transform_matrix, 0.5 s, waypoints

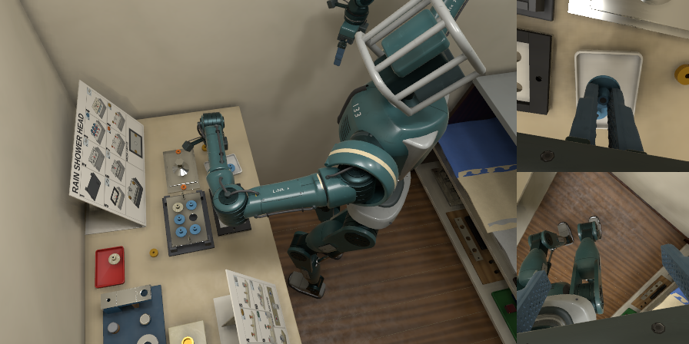R 249 -251 347, 0 0 -100, 0 -100 0, 110. L 492 182 82, 1 0 -100, 62 -78 1, 11. Base. Camera 90 779 1195, 19 -48 -85, -89 -46 6
right matrix: 1.000 0.000 0.000 0.249 0.000 -1.000 0.000 -0.251 0.000 0.000 -1.000 0.347; gripper: 0.110
left matrix: 0.781 0.624 0.008 0.492 0.624 -0.781 -0.005 0.182 0.003 0.009 -1.000 0.082; gripper: 0.011
base: 0.000 0.000 0.000

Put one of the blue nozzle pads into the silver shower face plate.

left matrix: 0.768 0.640 0.011 0.464 0.640 -0.768 -0.007 0.336 0.004 0.012 -1.000 0.091; gripper: 0.008
